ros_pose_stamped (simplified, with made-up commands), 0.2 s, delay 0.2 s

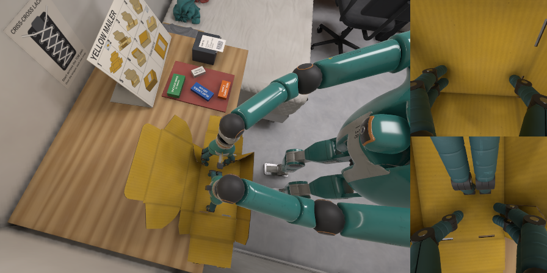R 599 44 32, 10 25 -96, 99 -10 8, 49, tips 0 -34 146, 12 32 147, -12 31 147. L 611 150 20, 14 -4 -99, 11 99 -2, 103, tips 0 60 145, 12 -60 147, -12 -59 146. Base. Camera 666 201 741, -3 -35 -94, -100 -4 5
right_pose: {position: {x: 0.5986, y: 0.0436, z: 0.0315}, orientation: {x: -0.730, y: -0.670, z: -0.121, w: 0.057}}
right_gripper: {position: 0.0486}
right_thumb: {thumb_x: 0.0000, thumb_y: -0.0342, thumb_z: 0.1458}
right_index: {index_x: 0.0115, index_y: 0.0321, index_z: 0.1466}
right_middle: {middle_x: -0.0115, middle_y: 0.0309, middle_z: 0.1467}
left_pose: {position: {x: 0.6113, y: 0.1502, z: 0.0198}, orientation: {x: 0.052, y: 0.996, z: -0.014, w: 0.071}}
left_gripper: {position: 0.1026}
left_thumb: {thumb_x: 0.0000, thumb_y: 0.0604, thumb_z: 0.1453}
left_index: {index_x: 0.0115, index_y: -0.0596, index_z: 0.1470}
left_middle: {middle_x: -0.0115, middle_y: -0.0591, middle_z: 0.1464}
base: {forward: 0.0000, left: 0.0000, turn_left: 0.000}

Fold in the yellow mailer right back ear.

right_pose: {position: {x: 0.6042, y: 0.0474, z: 0.0305}, orientation: {x: -0.730, y: -0.670, z: -0.124, w: 0.054}}
right_gripper: {position: 0.0478}
right_thumb: {thumb_x: 0.0000, thumb_y: -0.0332, thumb_z: 0.1458}
right_index: {index_x: 0.0115, index_y: 0.0333, index_z: 0.1467}
right_middle: {middle_x: -0.0115, middle_y: 0.0313, middle_z: 0.1467}
left_pose: {position: {x: 0.6099, y: 0.1508, z: 0.0052}, orientation: {x: 0.053, y: 0.996, z: -0.014, w: 0.068}}
left_gripper: {position: 0.1013}
left_thumb: {thumb_x: 0.0000, thumb_y: 0.0595, thumb_z: 0.1452}
left_index: {index_x: 0.0115, index_y: -0.0586, index_z: 0.1470}
left_middle: {middle_x: -0.0115, middle_y: -0.0592, middle_z: 0.1464}
